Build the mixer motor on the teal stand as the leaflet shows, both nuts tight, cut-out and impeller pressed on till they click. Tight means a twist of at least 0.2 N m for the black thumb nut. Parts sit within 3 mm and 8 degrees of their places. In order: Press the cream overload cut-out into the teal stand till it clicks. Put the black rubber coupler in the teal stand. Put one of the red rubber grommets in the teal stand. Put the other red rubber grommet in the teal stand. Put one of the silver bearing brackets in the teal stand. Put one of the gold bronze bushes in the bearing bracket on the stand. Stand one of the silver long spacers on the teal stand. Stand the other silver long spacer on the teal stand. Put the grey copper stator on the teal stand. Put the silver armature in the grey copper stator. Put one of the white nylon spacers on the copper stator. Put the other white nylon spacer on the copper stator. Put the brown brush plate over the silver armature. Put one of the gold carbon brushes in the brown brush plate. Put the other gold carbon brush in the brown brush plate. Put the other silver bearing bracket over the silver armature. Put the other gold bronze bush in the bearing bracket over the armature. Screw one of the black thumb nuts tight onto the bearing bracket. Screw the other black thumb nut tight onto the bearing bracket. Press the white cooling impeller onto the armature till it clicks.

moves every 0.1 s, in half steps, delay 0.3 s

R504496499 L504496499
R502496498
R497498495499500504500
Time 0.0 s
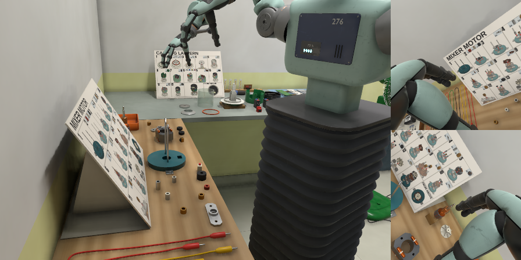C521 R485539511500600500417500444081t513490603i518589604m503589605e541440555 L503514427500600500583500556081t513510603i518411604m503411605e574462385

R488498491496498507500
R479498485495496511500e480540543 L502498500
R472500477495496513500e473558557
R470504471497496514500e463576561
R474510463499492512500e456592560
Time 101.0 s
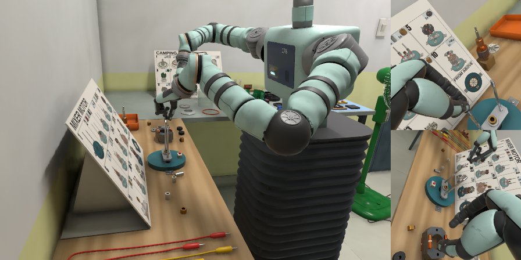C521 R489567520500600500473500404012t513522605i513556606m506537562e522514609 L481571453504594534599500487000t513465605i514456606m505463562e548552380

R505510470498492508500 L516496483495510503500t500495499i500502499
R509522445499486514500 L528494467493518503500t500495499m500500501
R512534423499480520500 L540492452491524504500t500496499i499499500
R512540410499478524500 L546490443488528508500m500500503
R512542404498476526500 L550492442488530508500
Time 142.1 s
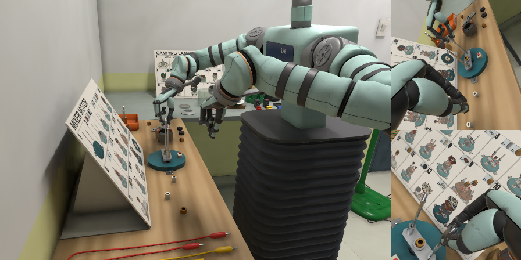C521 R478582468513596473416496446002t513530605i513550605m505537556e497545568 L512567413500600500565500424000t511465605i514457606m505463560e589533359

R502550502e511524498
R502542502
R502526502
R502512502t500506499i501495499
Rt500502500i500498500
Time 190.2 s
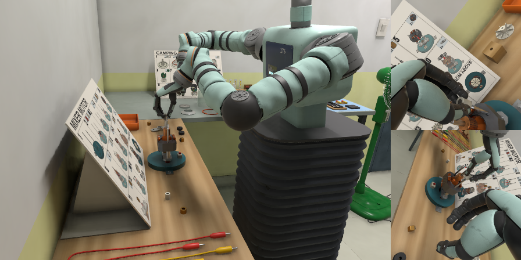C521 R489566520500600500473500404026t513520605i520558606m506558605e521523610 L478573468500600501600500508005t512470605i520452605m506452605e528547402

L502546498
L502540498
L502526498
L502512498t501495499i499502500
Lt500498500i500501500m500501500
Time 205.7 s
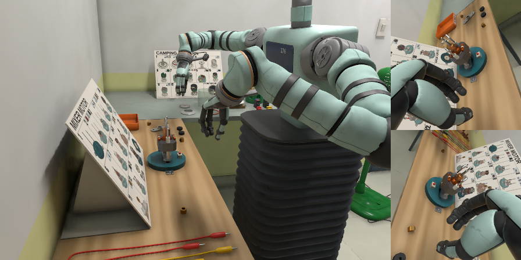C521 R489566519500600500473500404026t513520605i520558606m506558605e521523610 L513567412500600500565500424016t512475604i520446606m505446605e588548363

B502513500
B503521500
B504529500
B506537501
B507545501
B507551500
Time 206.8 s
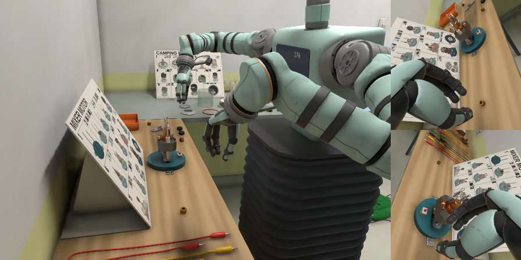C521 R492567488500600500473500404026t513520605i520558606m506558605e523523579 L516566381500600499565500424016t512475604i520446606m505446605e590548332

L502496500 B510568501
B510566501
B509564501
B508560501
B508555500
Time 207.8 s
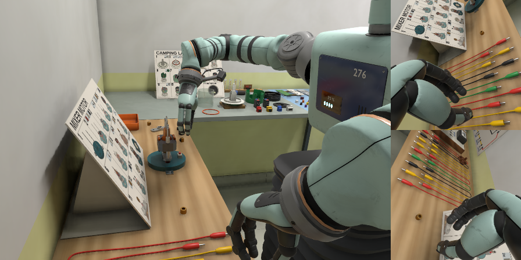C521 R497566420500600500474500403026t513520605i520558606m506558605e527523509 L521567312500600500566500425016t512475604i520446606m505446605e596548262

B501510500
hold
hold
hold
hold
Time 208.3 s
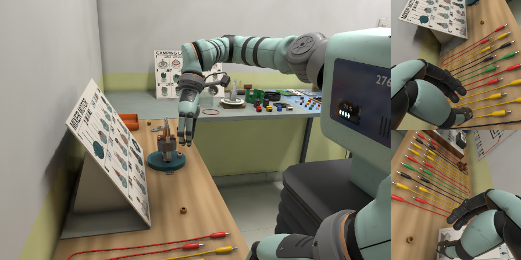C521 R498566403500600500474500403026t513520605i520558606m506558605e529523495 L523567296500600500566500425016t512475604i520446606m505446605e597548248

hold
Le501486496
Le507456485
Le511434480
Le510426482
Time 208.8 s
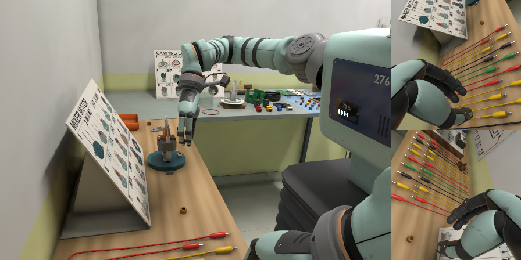C521 R498566404500600500474500403026t513520605i520558606m506558605e528523495 L522566297500600500566500425016t512475604i520446606m505446605e597548248

Le507428487
Le506454493
hold
hold
hold
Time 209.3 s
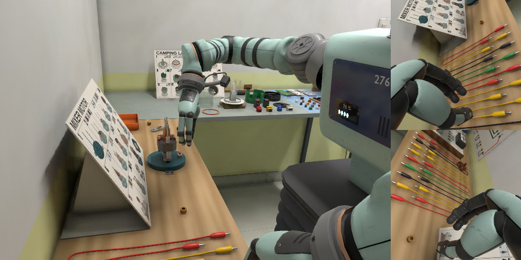C521 R498566404500600500474500403026t513520605i520558606m506558605e528523495 L523566297500600499566499425016t512475604i520446606m505446605e600531244

L493504496500498500500t500506500i500494500m500494500
L479512491500496500500t500512500i500489500m500488500
L459526482500492500500t500516500i500484500m500484500
L443538473500490500500t500518500i500482500m500482500
L433544468500488502500t500517500i500484500m500484500
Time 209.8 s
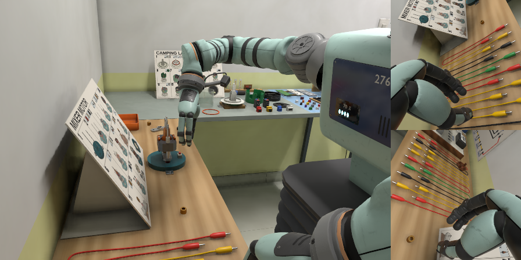C521 R498566404500600500474500403026t513520605i520558606m506558605e528523495 L522567296500600500566500425018t512476604i520445606m505445605e600530244

L428548467500486502500
L426550467500486502500
L426550467498486502500
L426548467498484502500
L424548466498484502500
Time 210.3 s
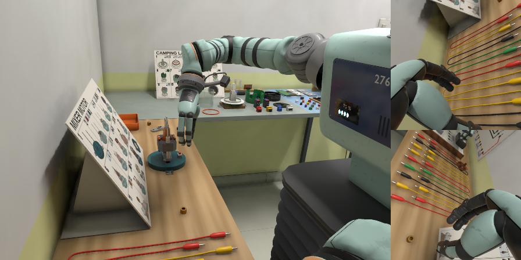C521 R498566404500600500474500403026t513520605i520558606m506558605e528523495 L505578289501600501573500432065t512499605i520421606m505422605e589541247

L424548464497486503500
L428548467499486504500
L437542471500486502500
L448534476498490502500
L465520484497492503500
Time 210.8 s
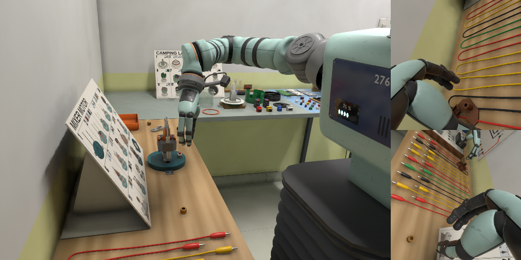C521 R498566404500600500474500403026t513520605i520558606m506558605e528523495 L486591280501600501581499441069t512502604i520420606m505420605e573551255

L479510491
L493504496
hold
hold
hold
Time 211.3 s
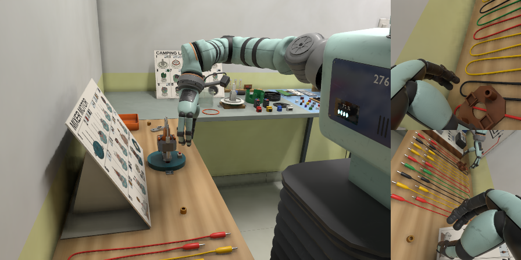C521 R498566404500600500474500403026t513520605i520558606m506558605e528523495 L471602274500600501586500449069t512502604i520420606m505420605e563554263

L506516501500496500500t500498500m500501500
L510536502500494500500t501494501i499501500m500503500
L508536502500496500500t500498500m500502500
L504526501t500497500
L502512502t500501500i500501500
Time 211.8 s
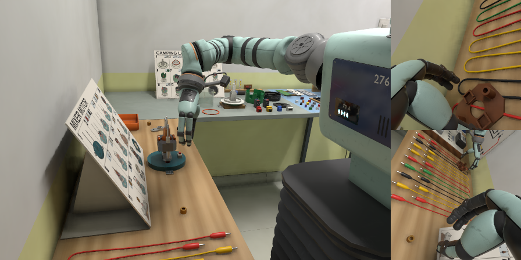C521 R498566404500600500474500403026t513520605i520558606m506558605e528523495 L471605274500600500587500451068t512501604i520420606m505420605e563555263

L502502500
hold
L502496500t500498500i500501500m500503501
Lt500497500i500503500m500505501
Lt500497500i500503500m500505500
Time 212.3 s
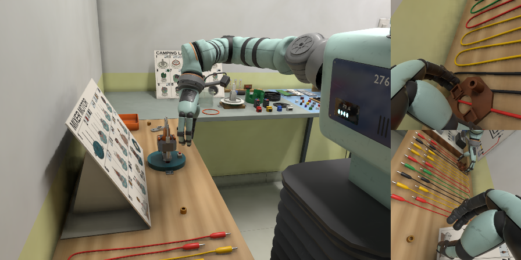C521 R498566404500600500474500403026t513520605i520558606m506558605e528523495 L472610274500600500588500452065t513499605i520422606m505422605e563558265

Lt500497500i500504500m500505500
Lt500497500i500503500m500505500
Lt500501500i500504500m501500500
Li500504500
hold
Lt500498500i500499500m500501500
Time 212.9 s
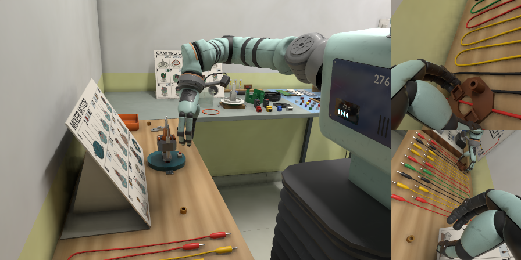C521 R498566404500600500474500403026t513520605i520558606m506558605e528523495 L472610274500600500588500452058t513496605i520425606m505427606e563558265

Lt500493500i500501500m500504499
Lt501489500i500502500m500505499
L502494500i500504500
L504482501t500490500i500505500m500505500
L507466504500498500500m499506500
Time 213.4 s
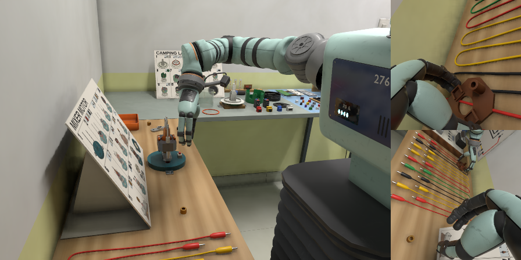C521 R498566404500600500474500403026t513520605i520558606m506558605e528523495 L472610274500600500588500452056t513496605i520427606m506428605e563558265

L524458520500488500500
L547456537500478500500
L562456551500472500500
L571458559500470500500e554492471
L572460562502468498500e546496480
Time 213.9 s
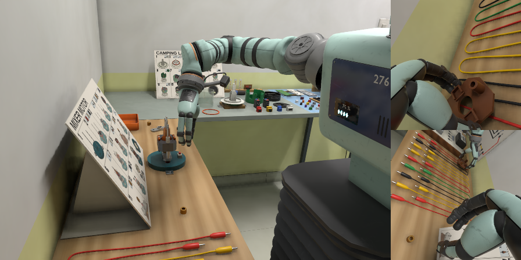C521 R498567404500600500474500403026t513520605i520558606m506558605e528523495 L475604277500600500591500458055t513496605i520428606m505428606e567556261

L570460561502466498500
L571460559500466498500
L573460560500468498500
L573460560500468498500
L569462559500468498500
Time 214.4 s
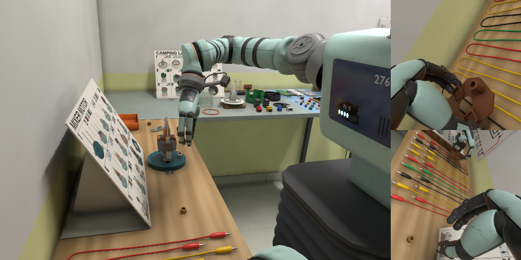C521 R498566404500600500474500403026t513520605i520558606m506558605e528523495 L492594291500600500599500484055t513496605i520428606m505428606e581554254

L560464551500472500500
L550470542500478500500
L535480528500484498500
L521486517500490498500
L510492509
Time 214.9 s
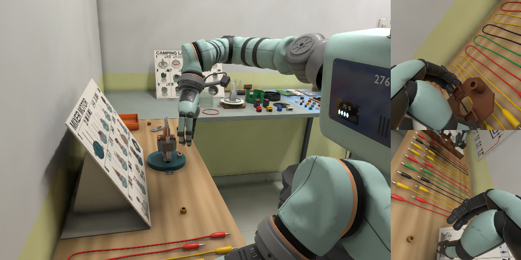C521 R498566404500600500474500403026t513520605i520558606m506558605e528523495 L512583307499600500599501516055t513496605i520428606m505428606e582552253

hold
hold
hold
B500498500
B499492500
B497484500
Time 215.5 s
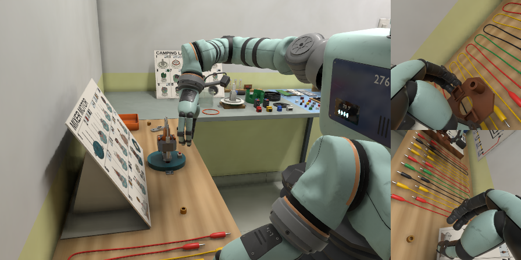C521 R498566404500600500474500403026t513520605i520558606m506558605e528523495 L516581311500600500598500522055t513496605i520428606m505428606e578552254

L503494507 B496475500
B495467499
B493459499
B492452499
B491446500
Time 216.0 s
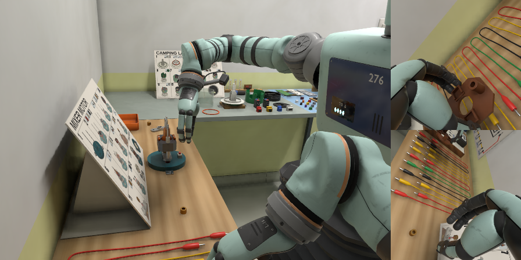C521 R498566408500600500474500403026t513520605i520558606m506558605e528523502 L516581315500600500598500522055t513496605i520428606m505428606e578552261

Li499505500m501505499 B490442500
B490438499
B490434499
B489433499
B489433499
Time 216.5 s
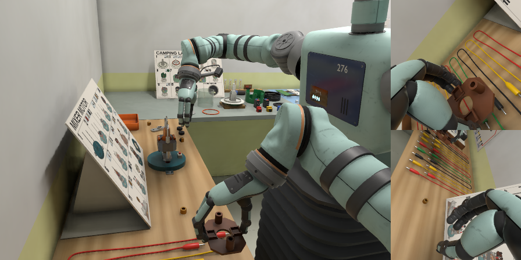C521 R496566438500600500474500404026t513520605i520558606m506558605e527523530 L514581345500600500598500522055t513496605i520428606m505428606e576552288

B489433499
B489435499
B490438499
B491442499
B491447499
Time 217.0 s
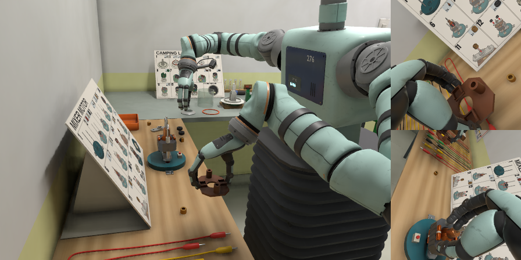C521 R494566473500600500473500404026t513520605i520558606m506558605e525523567 L511581379500600500598500521055t513496605i519428606m506428605e573552326

B492454499
B493461500
B495467500
B496475500
B497485500
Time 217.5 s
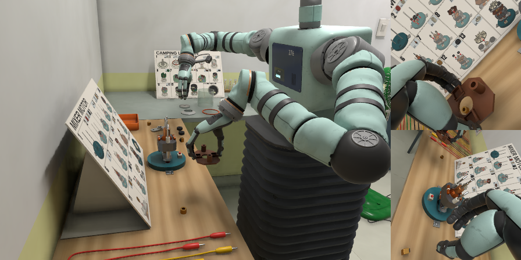C521 R492567509500600499473499404026t513520605i520558606m506558605e523523599 L509581415500600499598500521055t513496605i519428606m506428605e571552357

B499493500
hold
hold
hold
hold
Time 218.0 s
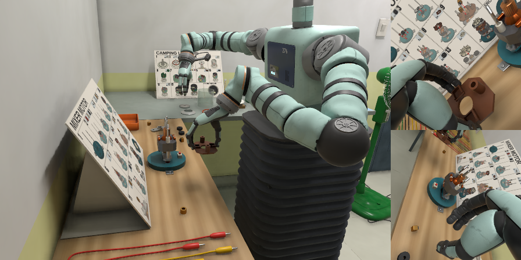C521 R491567521500600499473499404026t513520605i520558606m506558605e523523611 L509581427500600499598500521055t513496605i519428606m506428605e571552369

L493490513
L483484523
L466472540
L453464555
L444458565
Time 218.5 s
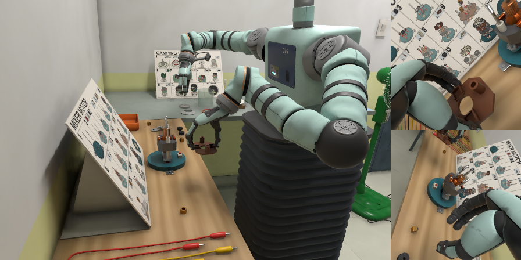C521 R491566520500600500473500404026t513520605i520558606m506558605e523523611 L508580428500600500598500521055t513496605i519428606m506428605e569552370

L441454571
L440452573500502500500
L443452571
L443456569500500502500e432476573
L446466564e445486570
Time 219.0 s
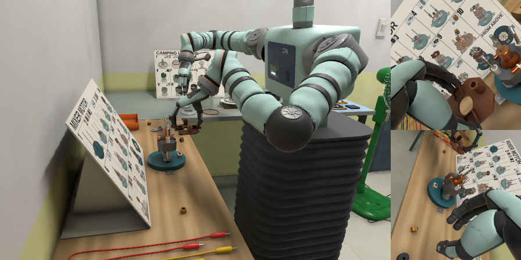C521 R491567520500600500473500404026t513520605i520558606m506558605e523523611 L494571443500600500598500521055t513496605i519428606m506428605e546548382

L466506541e475514548
L485546519
L497548503
L502532498
L504514499
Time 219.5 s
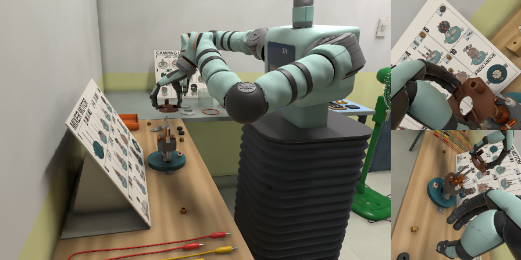C521 R491567520500600500473500404026t513520605i520558606m506558605e523523611 L480563460501600499598500521055t513496605i519428606m506428605e530543400

L502502498
L502498498
hold
hold
L503500497
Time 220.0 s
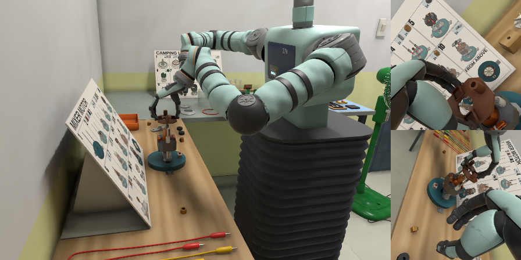C521 R491566520500600500473500404026t513520605i520558606m506558605e523523611 L479573461500600499598500521055t513496605i519428606m506428605e532549401

L503500495
hold
L503498497
L502500498
L502500498
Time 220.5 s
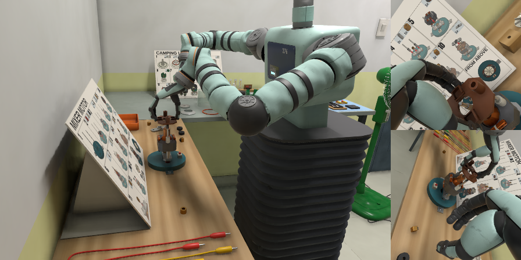C521 R491566520500600500473500404026t513520605i520558606m506558605e523523611 L479573461500600499598500521055t513496605i519428606m506428605e532550400

L502502498
L502504498
L502502498
L502500498
hold
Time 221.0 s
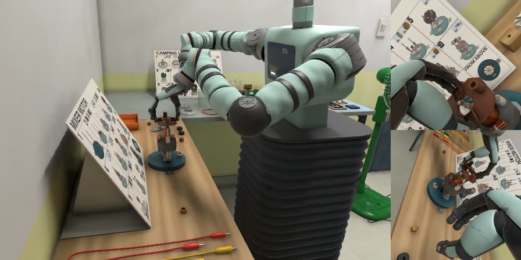C521 R491566520500600500473500404026t513520605i520558606m506558605e523523611 L479574460500600499598500521055t513496605i519428606m506428605e532550400

hold
L502508498
L502522498
L502534498
L502538498
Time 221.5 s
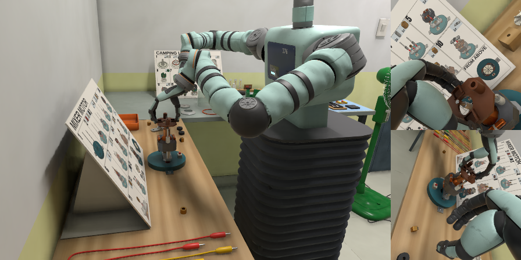C521 R491566520500600500473500404026t513520605i520558606m506558605e523523611 L479575460500600499598500521055t513496605i519428606m506428605e533551400

L502528498
L504514499t500492500i500503500m499504500
L502504498t500497500i500501500m500501500
Lt500501500i500499500m500499500
Lt500501500i500499500
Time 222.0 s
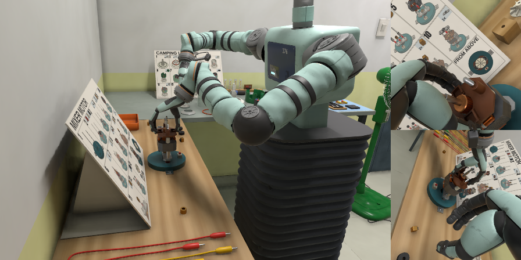C521 R491566520500600500473500404026t513520605i520558606m506558605e523523611 L479584460500600499598500521055t513496605i519428606m506429605e535556400

Lt500502500i500498500m500498500
Lt500502500i500497500m500497500
Lt500502500
Li500497500m500497500
L504494499t500499500m500497500
L504486499t500499500
L502476500
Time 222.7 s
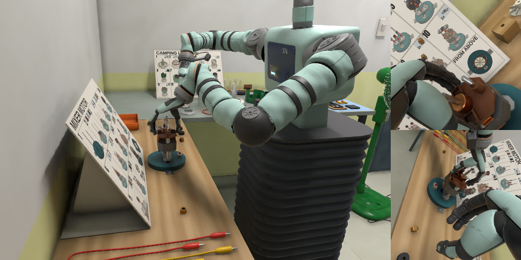C521 R491567520500600500473500404026t513520605i520558606m506558605e523523611 L479584460500600499598500521061t513499605i520425606m506425605e535556400

L502472500
L502474498i500499500
L502484498m499500500
L502492498
hold
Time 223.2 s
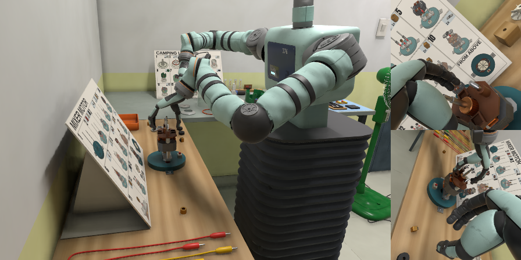C521 R491566520500600500473500404026t513520605i520558606m506558605e523523611 L479580461500600499598500521063t513499605i520423606m506422605e534554400

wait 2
Rt500497500i500505501m499497498
Rt500488501i498515502m499486489
Rt500477500i497524500m499478472
Rt500473498i496525497m500483468
Ri495517496m500492473
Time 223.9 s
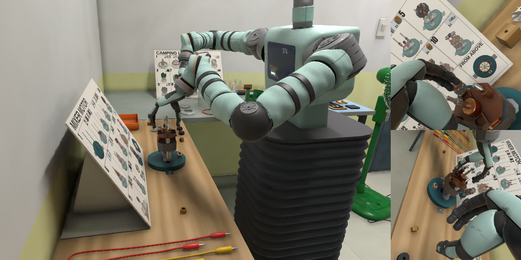C521 R491566520500600500473500404027t512519605i520561606m505557604e523523611 L479579460500600499598500521064t513499605i520422606m505422605e534553400

Rm501499483
Ri497503499
Rm500500495
Rm500500498
hold
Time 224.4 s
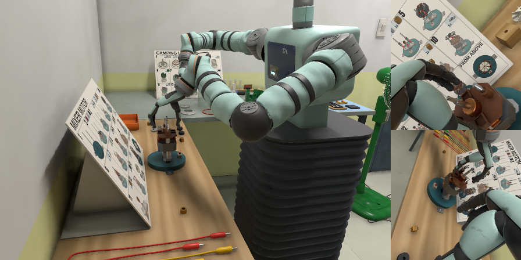C521 R491566520500600500473500404059t512491604i514588604m505537567e523523611 L479579460500600499598500521064t513499605i520422606m505422605e534553400

R502498498t500508501i500492501 L505496495
R503504497500494502500t500513501i500486501 L514488476
R502514492500488502500t500515501i500485501 L524480456500502500500
R501526486499480504500t500512500i500486500 L535478444500510500500
R500536484500474508500t500512500i500487500 L539478439500520500500
R500542482500468508500t500514500i500487500 L540482443500528500500
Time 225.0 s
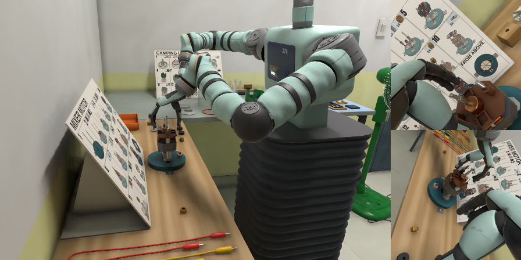C521 R491567520500600499475499403050t513496604i513581605m505537563e523524611 L480578458500600499598501521064t513499605i520422606m505422605e535553398

R500546482498466508500t500512500i500490500 L538486449500534498500
R498546481498466508500t500509500i500496500 L537488453500536498500
R498546481500466508500t500502500i500497500 L537488453500536500500
R500546482500466508500i500501500 L537488453500536500500e569496456
R500546482498466508500t500502499i500495499m500500499 L537486453500536498500e569492460
